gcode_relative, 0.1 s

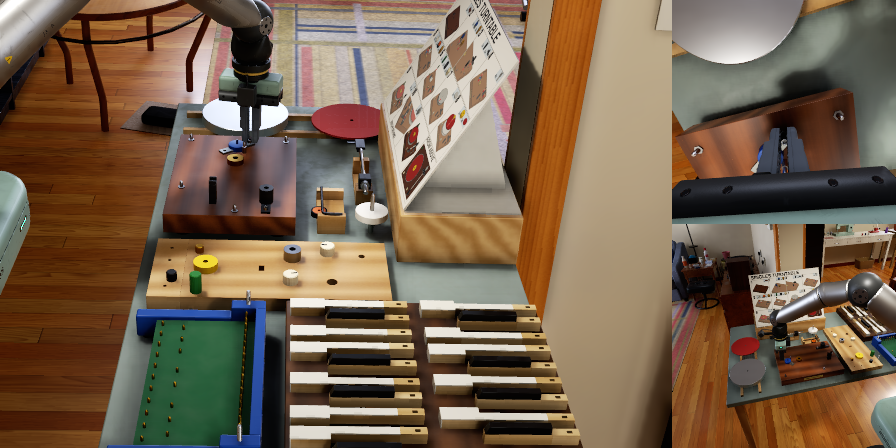R 484 461 825, 0 -1 -100, 98 -18 0, 7. Base. Camera 542 -1275 1673, 5 86 -51, 100 -4 5

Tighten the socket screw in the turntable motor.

G91 G1 X0.9 Y-1.5 Z0.0 A0.0 B0.0 C-12.3 S0.2
